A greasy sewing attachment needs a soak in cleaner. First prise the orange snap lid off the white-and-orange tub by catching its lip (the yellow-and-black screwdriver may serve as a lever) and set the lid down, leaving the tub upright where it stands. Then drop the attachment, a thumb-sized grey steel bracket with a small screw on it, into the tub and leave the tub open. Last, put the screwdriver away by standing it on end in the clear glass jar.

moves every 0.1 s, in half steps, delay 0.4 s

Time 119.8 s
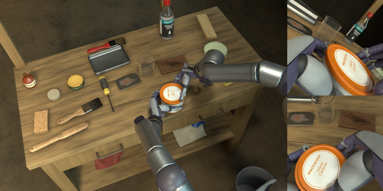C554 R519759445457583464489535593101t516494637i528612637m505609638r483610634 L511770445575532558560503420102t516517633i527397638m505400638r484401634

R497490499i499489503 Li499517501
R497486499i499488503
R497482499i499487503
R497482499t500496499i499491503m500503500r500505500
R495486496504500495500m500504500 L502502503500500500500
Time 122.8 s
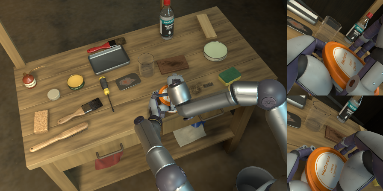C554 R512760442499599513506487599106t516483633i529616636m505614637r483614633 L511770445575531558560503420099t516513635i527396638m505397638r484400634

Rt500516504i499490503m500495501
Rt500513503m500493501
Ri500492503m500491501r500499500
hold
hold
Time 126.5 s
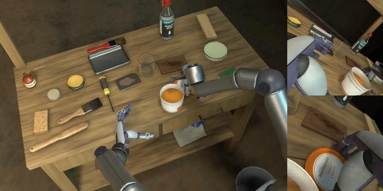C554 R532778473499600505507495600106t516479630i529623633m506623634r482620631 L477745397575531559561503421106t515527626i530370628m506369628r481369624

R564486498497476499500t500513505i499487503m500489503r501489502 L458478416
R571490496497474499500t500513502i499491501m500490501r501490501 L457476414
R574494499497474499500t500510501i499489500m500488500r501487500 L459476415
R575494496497474499500t500511500i499489500m500489500r501488500 L460476416
R559494497498480501500t500510500i499489500m500488500r501488500 L467480436
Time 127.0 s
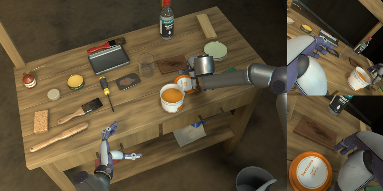C554 R541766472499600505495495600106t516487635i528612638m506613637r483614633 L465738373575531558561503421106t515527626i530370628m505369628r481369624

R540494496498486501500t500510500i499489500m500488500r501488500 L480488456
R522498498t500510500i499490500m500488500r501488500 L489494479
R506500499500498500500t500509500i499489500m500488500r501489500
R500502500t500509500i500495500m500495500r500495500
R500500500t500509500i500495500m500495500r500496500
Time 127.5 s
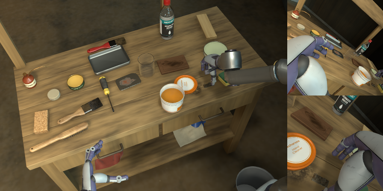C554 R559764472498600503473497596074t517505637i527595638m506596638r484596634 L455732353575531558561503421106t515527626i530370628m506369628r481369624

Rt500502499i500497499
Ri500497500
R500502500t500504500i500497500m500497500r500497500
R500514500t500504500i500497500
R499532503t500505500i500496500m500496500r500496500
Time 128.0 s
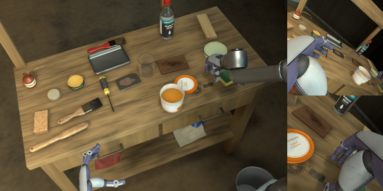C554 R561764471498600502471497596049t517518637i525584638m506583638r485584634 L454731351575531558560503420106t515527626i530370628m506369628r481369624

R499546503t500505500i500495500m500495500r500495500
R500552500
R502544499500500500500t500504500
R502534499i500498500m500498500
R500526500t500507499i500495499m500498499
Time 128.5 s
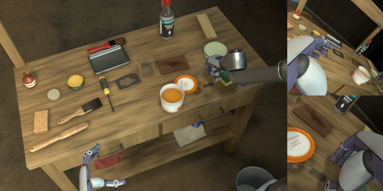C554 R561768472498600502471497596040t517522637i525578638m506579638r486579634 L454731351575531558560503420106t515527626i530370628m505369628r481369624

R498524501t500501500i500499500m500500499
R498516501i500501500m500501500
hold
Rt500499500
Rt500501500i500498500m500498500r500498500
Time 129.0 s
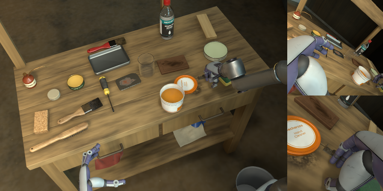C554 R561778472498600502471497596028t517529636i524573638m506574638r486576634 L454731351575531558560503420106t515527626i530370628m506369628r481369624

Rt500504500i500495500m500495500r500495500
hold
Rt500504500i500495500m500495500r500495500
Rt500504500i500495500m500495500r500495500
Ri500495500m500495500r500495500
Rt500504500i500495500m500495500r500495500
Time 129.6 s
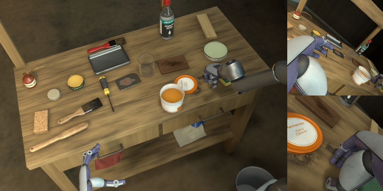C554 R561780472498600502471497596026t517530637i524572638m506572638r486573634 L454731351575531558560503420106t515527626i530370628m505369628r481369624

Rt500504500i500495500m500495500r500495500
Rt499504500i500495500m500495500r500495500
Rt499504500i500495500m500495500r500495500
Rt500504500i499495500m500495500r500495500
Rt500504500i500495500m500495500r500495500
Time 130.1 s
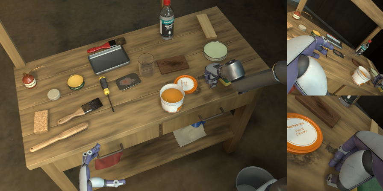C554 R561780472498600502471497596013t517535637i524564638m505565638r487565634 L454731351575531558560503420106t515527626i530370628m505369628r481369624

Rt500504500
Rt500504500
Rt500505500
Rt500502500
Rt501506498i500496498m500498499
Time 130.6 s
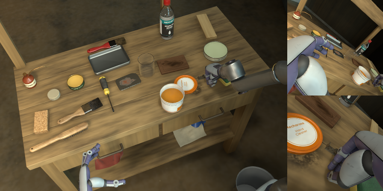C554 R561780472498600502471497596000t517541637i523557638m505557638r488558634 L454731351575531558560503420106t515527626i530370628m506369628r481369624

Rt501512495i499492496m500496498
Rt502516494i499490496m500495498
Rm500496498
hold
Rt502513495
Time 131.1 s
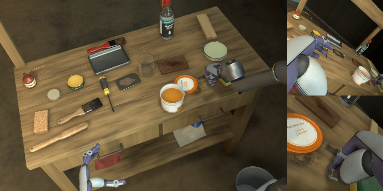C554 R561780472498600502471497596000t517545637i523556638m506555638r488557634 L454731351575531558560503420106t515527626i530370628m506369628r481369624

R500498500
R501486502t501506497i500497498m500503499r500505500
R499472503t501503499i500499499m500502500r500502500
R496460512t500492501i501508500m500510501r499508500
R489456523t500486501i501513500m500513501r499512500
R479466539t500481501i501515501m500518501r499511499
R473484552t500482500i502517500m500515500r499512500
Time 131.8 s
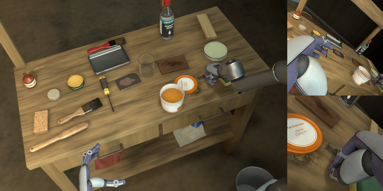C554 R561778472498600502471497596000t516547636i523557638m505556637r488559634 L454731351575531558560503420106t515527626i530370628m505369628r481369624

R475494548500498500500t500488500m500512500r499512500
R483498534
R492500517m500503500
R497502507r500501500
hold
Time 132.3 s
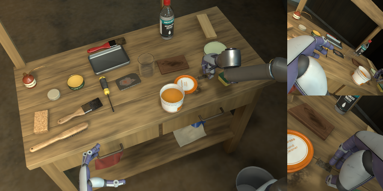C554 R556770481498600502471498596033t516527637i525576638m506576638r486574634 L454731351575531558560503420106t515527626i530370628m505369628r481369624

hold
R501514497t500503500i500498500m500498500r500498500
R501530497t500502500i500499500m500499500r500495500
R500536500t501507499i500496499m500498499
R501532502t500503500i500496500m500496500
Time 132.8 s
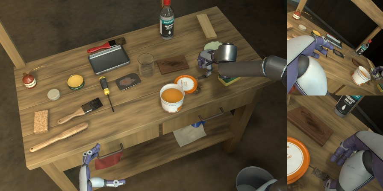C554 R555770485498600502470497596041t516523637i525580638m505581638r486581634 L454731351575531558560503420106t515527626i530370628m505369628r481369624

R501528502t500504500m500498500
R503524501t500499500i500500501
R503514501t500501500i500499500m500499500
Rt500507499i500495499m500497500
Rt500501500i500498499m500499500
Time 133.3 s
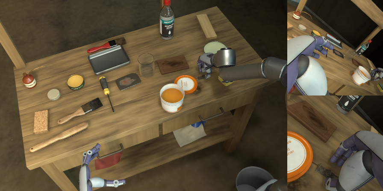C554 R555777485498600502470497596032t517528636i525576638m506577638r486576634 L454731351575531558560503420106t515527626i530370628m506369628r481369624

Rt500506499i500495499m500498499r501494500
Rt500501501i500497501m500496500r500495500
Ri500498501r500495500
Rt500501501i500497501m500496501r500495500
Rt500504500i500495500m500496500r500495500
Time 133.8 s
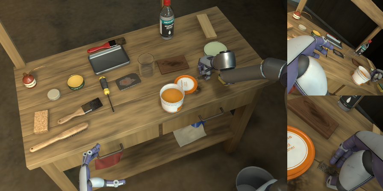C554 R555780485498600502470497596026t517531636i524573637m506575638r486576634 L454731351575531558560503420106t515527626i530370628m505369628r481369624

Rt500505500i499494500m500495500r500495500
Rt500505500i499494500m500495500r500495500
Rt500504500i499494500m500495500r500495500
Rt499500500i500499500m500495500r500495500
Rt500499500m500495500r500495500
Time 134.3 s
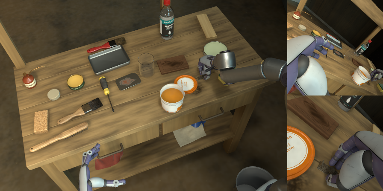C554 R555779485498600502471497596016t517535637i524567638m506569638r487567634 L454731351575531558560503420106t515527626i530370628m506369628r481369624

Rm500495500r500495500
Ri500499499m500495500
Rt500505499i500496499m500500499r500497500
Rt501511497i499493498m500499499
Rt501517495i499491497m500498498
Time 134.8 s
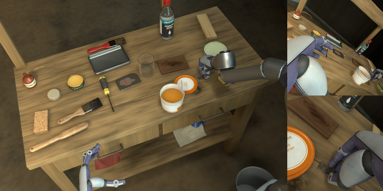C554 R555779485498600502471497596010t516536637i524564639m505561638r487559634 L454731351575531558560503420106t515527626i530370628m505369628r481369624

Rt502517494i499490496m500496498
Rt502516495i499489496m500495498
hold
hold
R498486501
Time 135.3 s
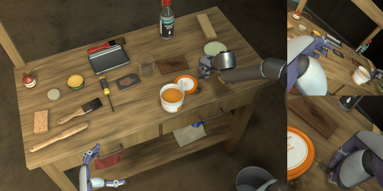C554 R555779485498600502471497596006t516539637i523563638m506560638r488556634 L454731351575531558560503420106t515527626i530370628m505369628r481369624

R497470499500498500500
R494444494500490500500
R491428489500484500500
R488414484500480500500
R482412478499478498500
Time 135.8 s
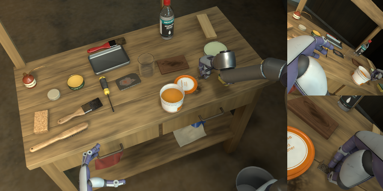C554 R555777485498600502470497595006t516539636i523563638m505560638r488556634 L454731351575531558560503420106t515527626i530370628m506369628r481369624

R467420466499474498500
R450438453500470500500
R435460439500468500500
R427484430499470498500
R425496428499470498500
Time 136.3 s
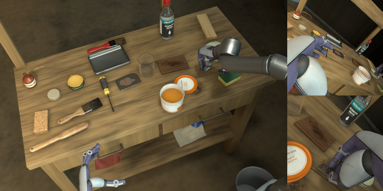C554 R551757481498600502455497589006t515539636i523563638m505560638r488556634 L454731351575531558560503420106t515527626i530370628m506369628r481369624

R430502433500470500500
R429504431498470501500t504514496m500494497
R429504426498470501500
R431508430500472500500
R435516437500474500500
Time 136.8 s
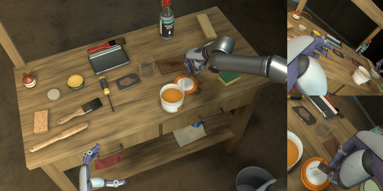C554 R534749464498600502431497573006t515539636i523563638m506560638r488556634 L454731351575531558560503420106t515527626i530370628m506369628r481369624

R457534456498482501500
R479548473498490501500
R491550489
R495542496498498501500t502512496i499490496m500495497
R498524501t502510497i499491497m500496498
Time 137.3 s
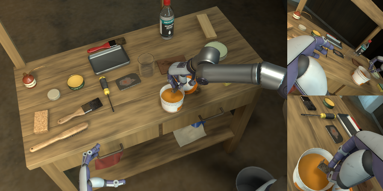C554 R516752446498600501415497553006t517539637i523563638m506560638r488556634 L454731351575531558560503420106t515527626i530370628m506369628r481369624

hold
hold
hold
Rt501505499i500495499m500498499
Rt499500500i500500499m500500499
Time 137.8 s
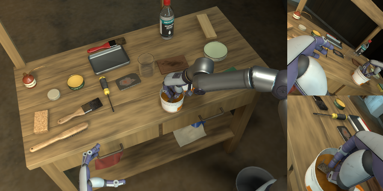C554 R513762444498600500413498550006t517539637i523563638m506560638r488556634 L454731351575531558560503420106t515527626i530370628m505369628r481369624

Rt500499500i500501500m500502501r500501500
Rt500498500i500501500m500504501r500502500
Rt501498500i500502500m500504501r500503500
Rt501497500i500502500m500504500r500504500
Rt500493500i501508500m500510500r499508499
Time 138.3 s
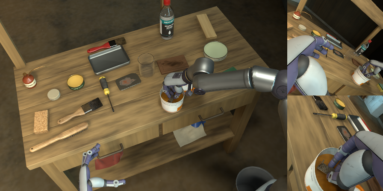C554 R514762444497600500413498550008t516537637i524564638m506559637r488556634 L454731351575531558560503420106t515527626i530370628m506369628r481369624

Rt500489500i501511500m500514500r499513500
Rt500492500r499511500
Rr499511500
Rr499508500
hold
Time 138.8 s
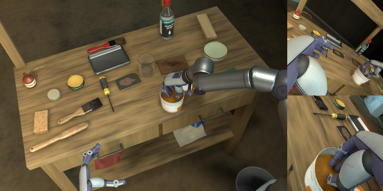C554 R514762444497600500413498550029t516528637i524574639m505573638r487568633 L454731351575531558560503420106t515527626i530370628m505369628r481369624

hold
hold
hold
hold
R500490500
R500472500
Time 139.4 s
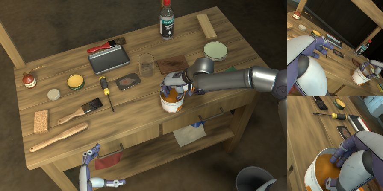C554 R514762444497600500413498550034t517526637i525577639m505577638r486578634 L454731351575531558560503420106t515527626i530370628m505369628r481369624

R490452499503498501500
R477438498506496501500
R453448496509490504500
R426480494514482503500
R409508493518478503500
R405518490519478505500
